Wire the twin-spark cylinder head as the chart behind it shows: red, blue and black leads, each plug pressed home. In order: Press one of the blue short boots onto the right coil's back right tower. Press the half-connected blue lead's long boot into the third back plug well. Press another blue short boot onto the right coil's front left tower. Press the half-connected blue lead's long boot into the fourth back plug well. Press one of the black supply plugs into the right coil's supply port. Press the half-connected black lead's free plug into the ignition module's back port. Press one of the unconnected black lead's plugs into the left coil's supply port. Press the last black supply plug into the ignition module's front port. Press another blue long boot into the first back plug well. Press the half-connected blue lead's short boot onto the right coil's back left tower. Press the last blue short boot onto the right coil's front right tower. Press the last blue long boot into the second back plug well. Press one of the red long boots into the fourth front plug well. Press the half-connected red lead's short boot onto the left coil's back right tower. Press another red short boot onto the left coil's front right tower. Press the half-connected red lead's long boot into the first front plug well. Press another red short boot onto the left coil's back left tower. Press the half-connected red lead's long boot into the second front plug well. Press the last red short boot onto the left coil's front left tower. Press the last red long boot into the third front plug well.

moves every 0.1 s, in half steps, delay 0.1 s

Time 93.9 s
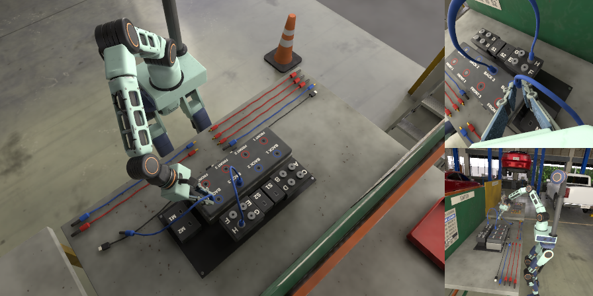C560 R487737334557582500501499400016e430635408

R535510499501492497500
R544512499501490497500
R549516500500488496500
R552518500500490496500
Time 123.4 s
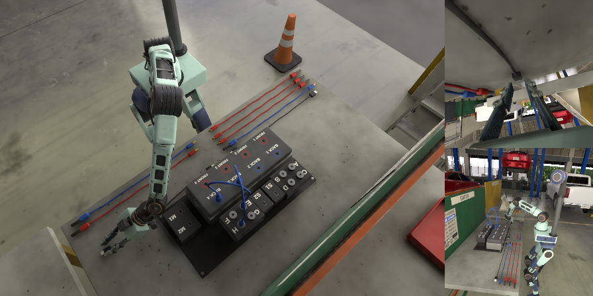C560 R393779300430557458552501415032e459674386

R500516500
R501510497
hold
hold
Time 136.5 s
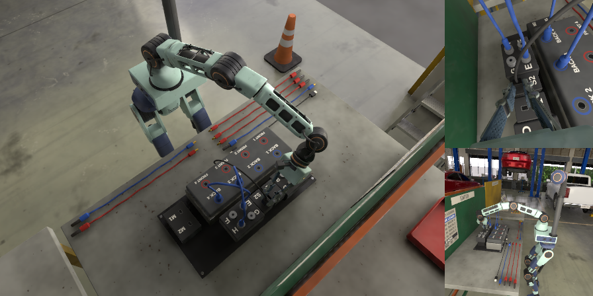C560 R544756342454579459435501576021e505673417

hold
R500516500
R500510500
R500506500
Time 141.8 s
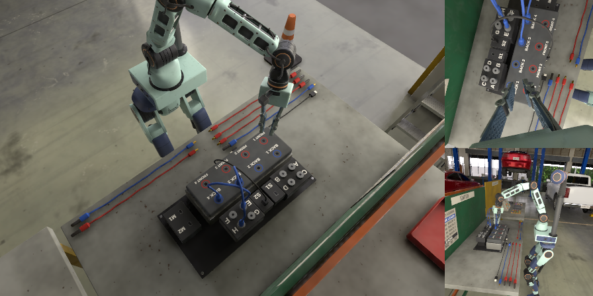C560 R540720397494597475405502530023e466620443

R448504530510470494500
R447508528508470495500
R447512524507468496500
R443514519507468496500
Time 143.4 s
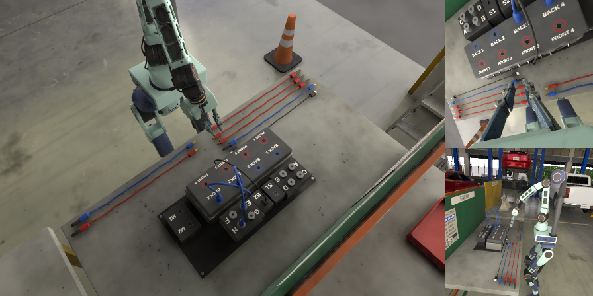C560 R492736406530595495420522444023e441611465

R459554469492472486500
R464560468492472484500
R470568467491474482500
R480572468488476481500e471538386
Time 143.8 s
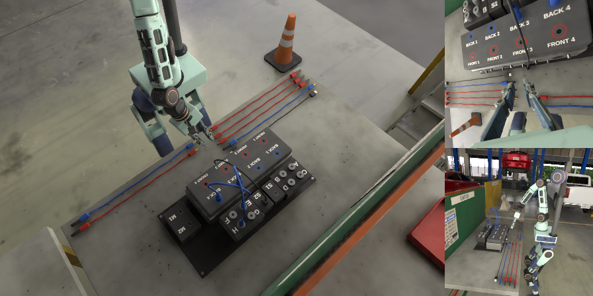C560 R482747399542591498437527427023e441613448

R495568473488482484500e463544396
R507562477490486487500
R515552486494490490500
R519542488495496492500
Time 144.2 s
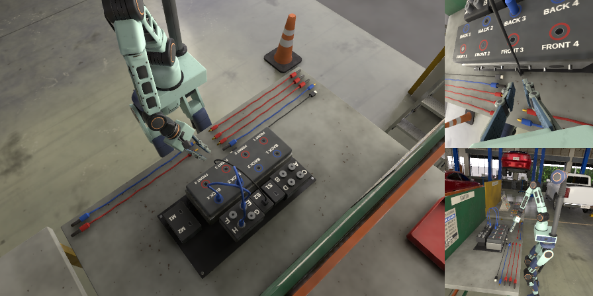C560 R480765392554584499454529416023e434623424

R515528493494498494500
R511518498
R507510500497500499500
hold
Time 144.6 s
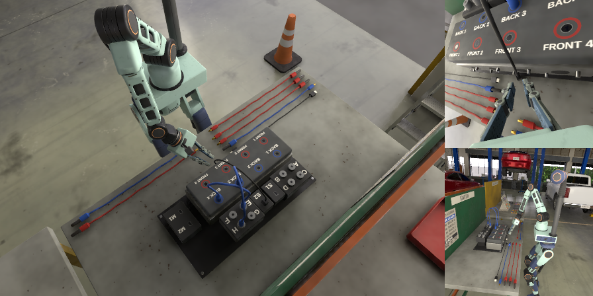C560 R483772390558581498458528414023e430629415

hold
hold
R502502499
R504506500
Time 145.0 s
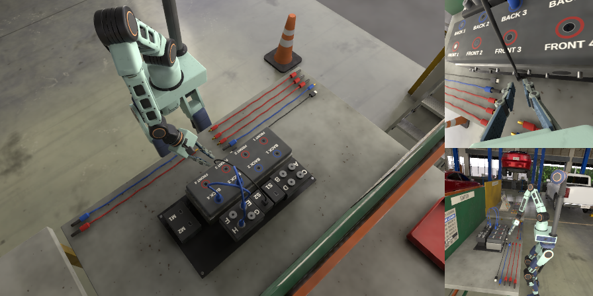C560 R483772390558581498458528414023e430630415

R506508499499502498500
R506510499
R506510501
R506510501
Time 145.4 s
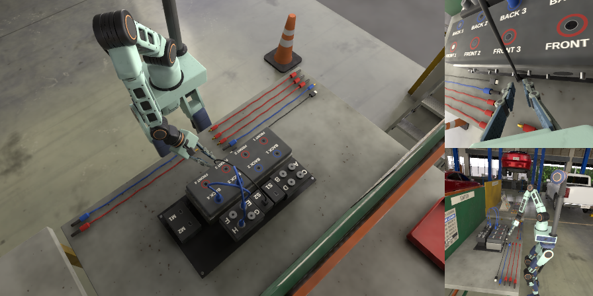C560 R485774390559581497457528414023e429631413

R506510501
R504510500
R504508500501500497500
R506508501
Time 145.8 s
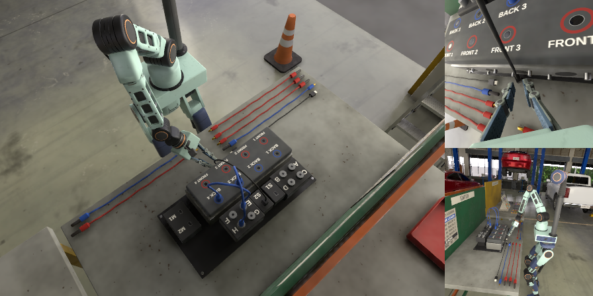C560 R486776390559581497457528414023e428633410

R507510500
R507510500
R506508499
R504508500
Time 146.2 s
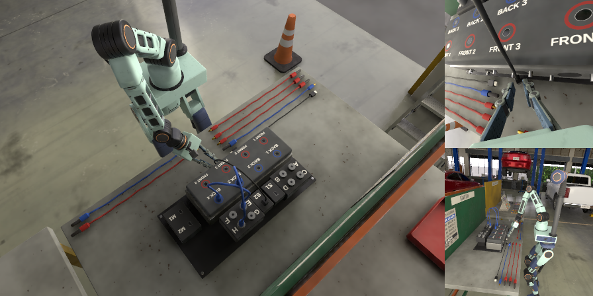C560 R487779390560580497458529414023e428636408

R506510501
R507510500
R506508499
R507508500499502498500
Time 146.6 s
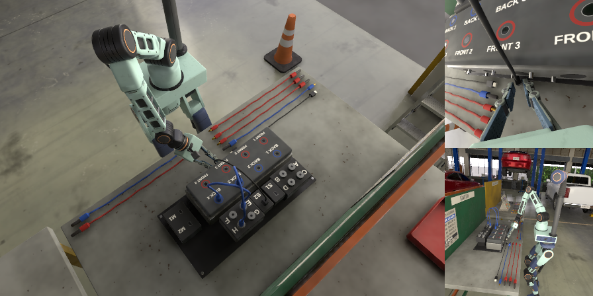C560 R489781390560580497458529414023e428638406

R507510500
R504508500
R506506499
hold
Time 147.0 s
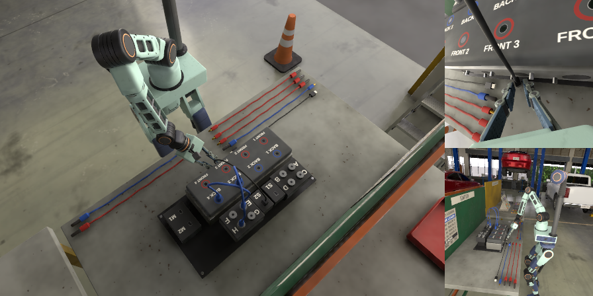C560 R490782390560580496457529414023e427640404

hold
hold
R500500500500500500484
hold
hold
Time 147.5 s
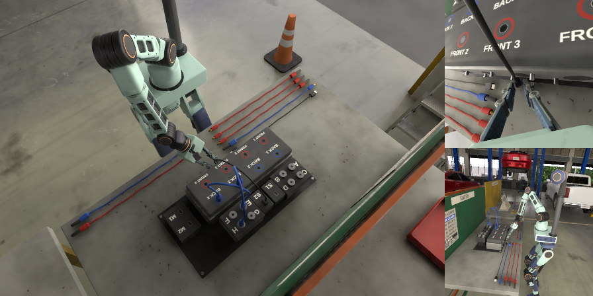C560 R490783390560580496457529414023e427640404

hold
hold
hold
hold
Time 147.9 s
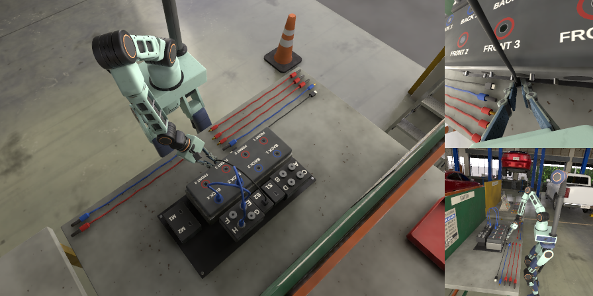C560 R490783390560580496457529414014e427640404

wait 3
R495492503501500502500
R489484505
R483476506499500503500
R477466505500502504500
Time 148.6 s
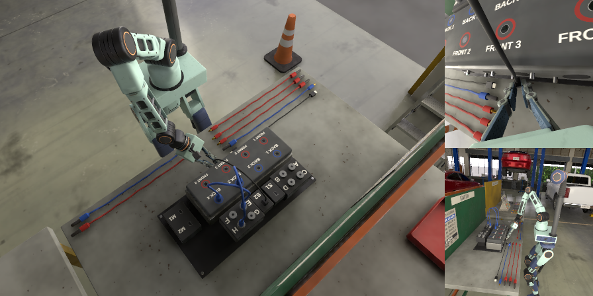C560 R489781390560580497457529414014e427638405

R471456502501502506500
R465448496503504508500
R461446491501506509500
R460446485501506509500
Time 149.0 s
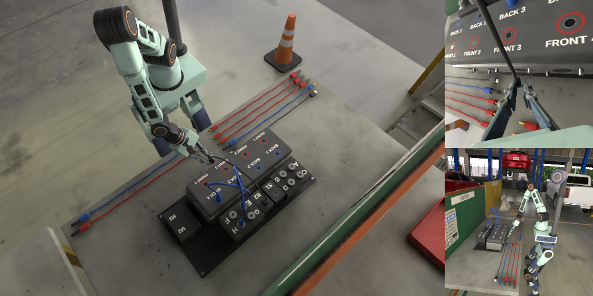C560 R483772391556583496454527416014e430628417

R463450478501508509500
R464452473499508510500
R465452467497508511500
R466454465496510509500
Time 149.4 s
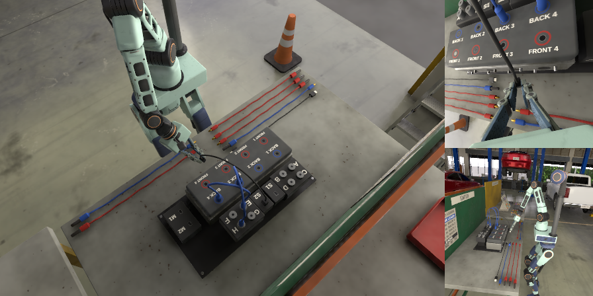C560 R474760387550586492447523418014e434620431

R468462461496510509500
R469468458495510508500
R470472455494510506500
R467474450493510507500
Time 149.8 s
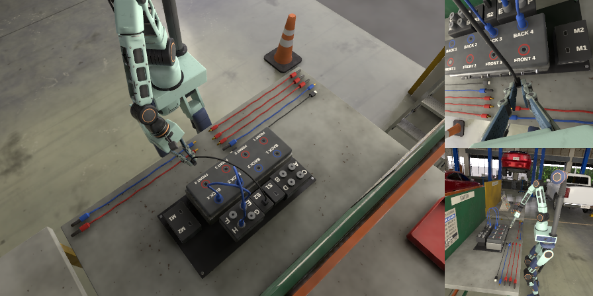C560 R468752380544589487441518422014e436616438

R468482445493510507500
R471488443492510505500
R478494438490510504500
R482498438489510502500
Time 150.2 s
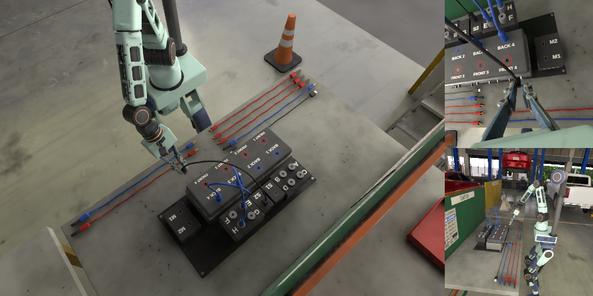C560 R461747368538590480434511426014e436616438

R490504435489508502500
R496506437489508502500
R503508437491508501500
R507510436490508499500
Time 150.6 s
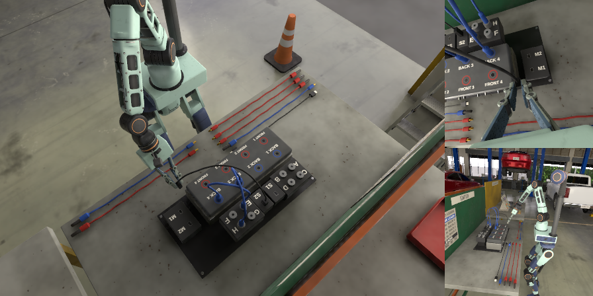C560 R457748353535589470429504430014e435619432

R515516437490506499500
R522522444490504499500
R525528449492504498500
R524532452492504498500
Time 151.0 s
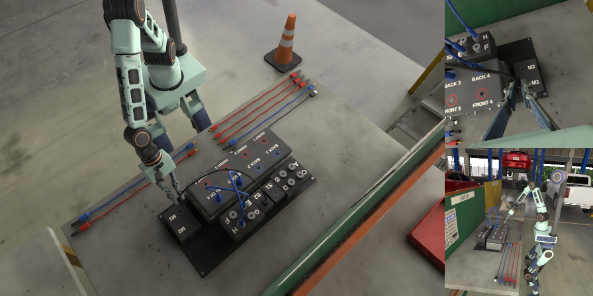C560 R460752339533587463426500433014e435624423

R521536458493504500500
R518538468
R515536479497502499500
R509530485
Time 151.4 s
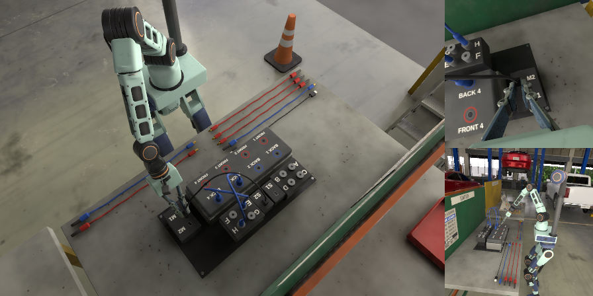C560 R465759330533585459424498435014e434630414

R506522491
R504516495
R503508498
R502504499
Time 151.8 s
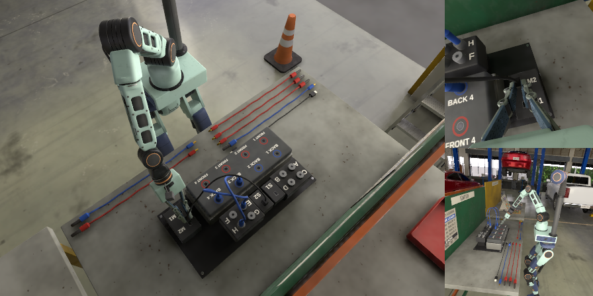C560 R466765328533585458424497435014e432634409

hold
R500500500
hold
R500500500
R502504499499500498500
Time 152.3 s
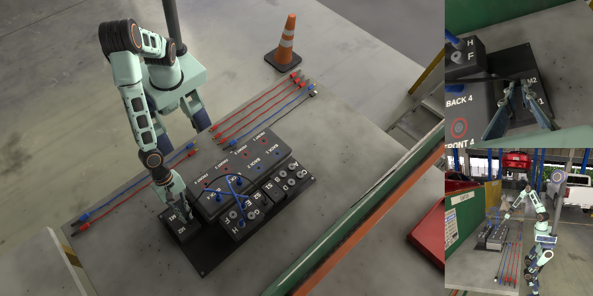C560 R467765328533585458424497435014e432635409

R502506496496500498500
R501506497496500498500
R501506497
R502506499
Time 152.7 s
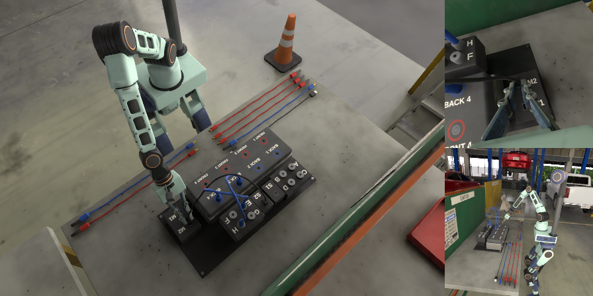C560 R467766327534583457424497435014e428636408

R502508499
R500508500
R500508500
R500510500
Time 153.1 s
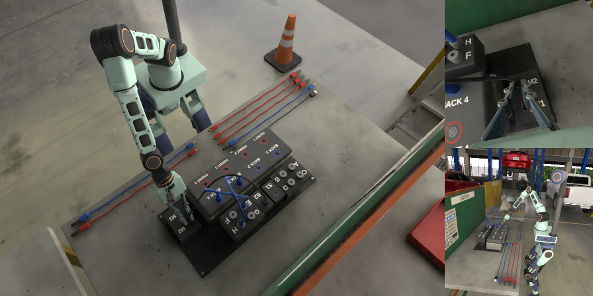C560 R467768327534583457424497435014e426637406

R499514498
R499518498
R499522498
R499526498
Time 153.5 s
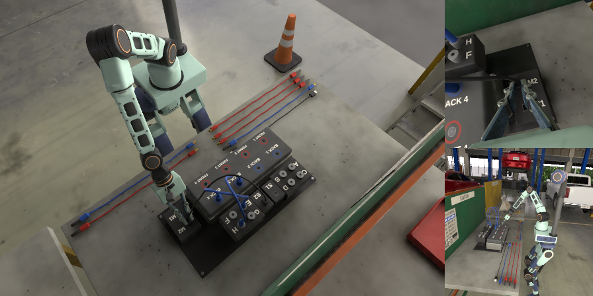C560 R467768327535583456424497435014e424638406

R499530498
R501504497503500501500
hold
hold
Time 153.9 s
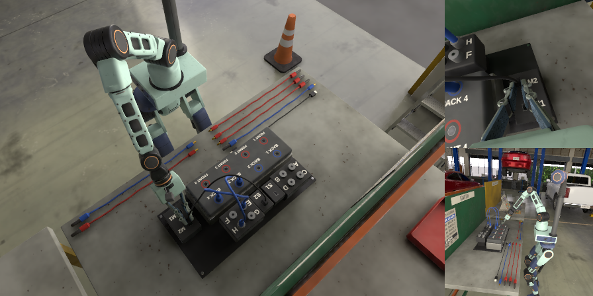C560 R467768327536583457424498435014e422639406

hold
hold
hold
hold
R501502497501502502500
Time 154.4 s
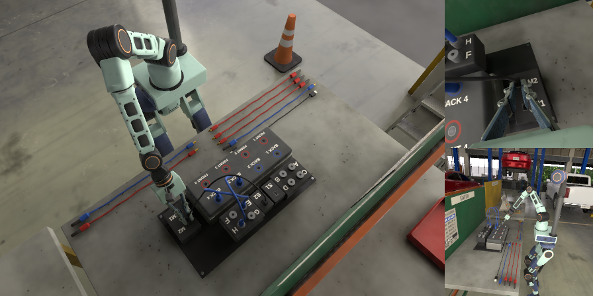C560 R467768327535583456424498435014e424638406

R499498498
R498496501501500502500
hold
R498500501
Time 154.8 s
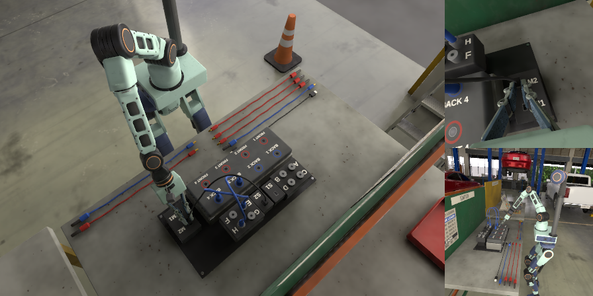C560 R467768327534584457424497435014e427637407

R499506503
R499508503
R498512501
R500516500
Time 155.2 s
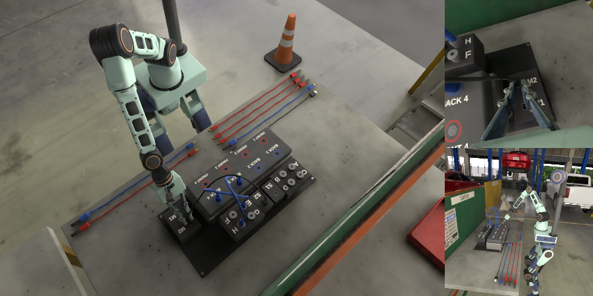C560 R467768327534583456424497435014e425637407

R497518499
R497518499
R497516499
R497520499
